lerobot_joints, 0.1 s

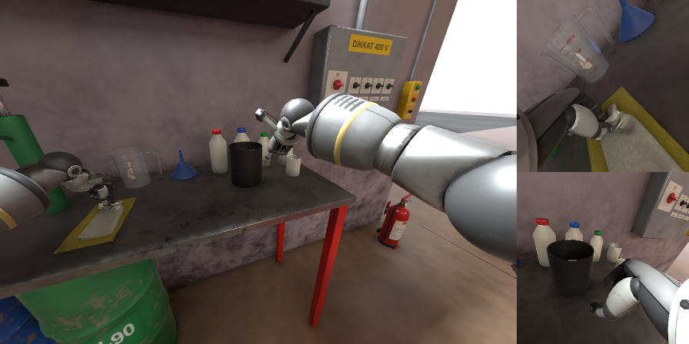R joints 133 -7 -87 50 -106 52 -109, 817 223 1070, 5 50 -86, 99 5 9, 15, tips 12 20 104, 13 59 105, 6 37 63, -9 34 56, -18 33 50. L joints 3 76 44 85 59 -69 29, 560 684 917, 0 0 -100, -74 -68 -1, 0, tips 12 -31 105, 14 -46 106, 5 -37 60, -8 -34 52, -18 -33 47. Torso joints 127. Head 24 24. Camera 320 37 1249, 84 37 -40, 41 -91 0
{"right_j1.pos": 133.0, "right_j2.pos": -7.4, "right_j3.pos": -87.1, "right_j4.pos": 49.8, "right_j5.pos": -105.9, "right_j6.pos": 52.4, "right_j7.pos": -109.5, "right_grip.pos": 19, "right_thumb_x.pos": 12.4, "right_thumb_y.pos": 19.9, "right_thumb_z.pos": 104.3, "right_index_x.pos": 12.6, "right_index_y.pos": 58.6, "right_index_z.pos": 105.4, "right_middle_x.pos": 5.6, "right_middle_y.pos": 36.9, "right_middle_z.pos": 62.5, "right_ring_x.pos": -8.5, "right_ring_y.pos": 33.6, "right_ring_z.pos": 55.7, "right_little_x.pos": -18.3, "right_little_y.pos": 33.0, "right_little_z.pos": 50.3, "left_j1.pos": 3.1, "left_j2.pos": 75.9, "left_j3.pos": 43.6, "left_j4.pos": 85.2, "left_j5.pos": 58.8, "left_j6.pos": -69.3, "left_j7.pos": 29.1, "left_grip.pos": 0, "left_thumb_x.pos": 12.4, "left_thumb_y.pos": -31.4, "left_thumb_z.pos": 105.2, "left_index_x.pos": 13.5, "left_index_y.pos": -45.9, "left_index_z.pos": 105.8, "left_middle_x.pos": 5.2, "left_middle_y.pos": -36.6, "left_middle_z.pos": 59.6, "left_ring_x.pos": -8.0, "left_ring_y.pos": -33.8, "left_ring_z.pos": 51.9, "left_little_x.pos": -17.5, "left_little_y.pos": -33.0, "left_little_z.pos": 46.7, "t1.pos": 127.3, "pan.pos": 24.0, "tilt.pos": 23.9}

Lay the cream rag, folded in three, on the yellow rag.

{"right_j1.pos": 133.1, "right_j2.pos": -7.5, "right_j3.pos": -87.1, "right_j4.pos": 49.7, "right_j5.pos": -105.8, "right_j6.pos": 52.5, "right_j7.pos": -109.5, "right_grip.pos": 19, "right_thumb_x.pos": 12.5, "right_thumb_y.pos": 19.8, "right_thumb_z.pos": 104.3, "right_index_x.pos": 12.2, "right_index_y.pos": 58.2, "right_index_z.pos": 105.4, "right_middle_x.pos": 5.6, "right_middle_y.pos": 36.9, "right_middle_z.pos": 62.5, "right_ring_x.pos": -8.6, "right_ring_y.pos": 33.6, "right_ring_z.pos": 55.7, "right_little_x.pos": -18.0, "right_little_y.pos": 33.1, "right_little_z.pos": 50.0, "left_j1.pos": 3.2, "left_j2.pos": 76.5, "left_j3.pos": 42.9, "left_j4.pos": 84.2, "left_j5.pos": 59.3, "left_j6.pos": -68.6, "left_j7.pos": 28.9, "left_grip.pos": 0, "left_thumb_x.pos": 12.5, "left_thumb_y.pos": -31.3, "left_thumb_z.pos": 104.2, "left_index_x.pos": 13.1, "left_index_y.pos": -48.4, "left_index_z.pos": 105.3, "left_middle_x.pos": 5.2, "left_middle_y.pos": -36.4, "left_middle_z.pos": 62.0, "left_ring_x.pos": -8.1, "left_ring_y.pos": -33.5, "left_ring_z.pos": 54.2, "left_little_x.pos": -17.7, "left_little_y.pos": -33.3, "left_little_z.pos": 48.3, "t1.pos": 127.1, "pan.pos": 23.9, "tilt.pos": 23.9}
